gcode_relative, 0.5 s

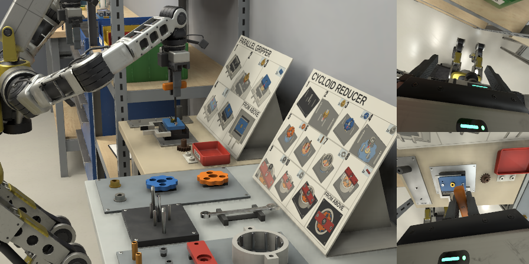R 434 -376 146, 0 0 -100, 4 -100 0, 17. L 255 114 224, 0 0 -100, 0 -100 0, 110. Base. Camera -194 -2085 584, 36 89 -29, 92 -38 -1

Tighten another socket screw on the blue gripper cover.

T1 G91 G1 X0.2 Y0.3 Z-5.6 A0.0 B0.0 C0.0 S0.4
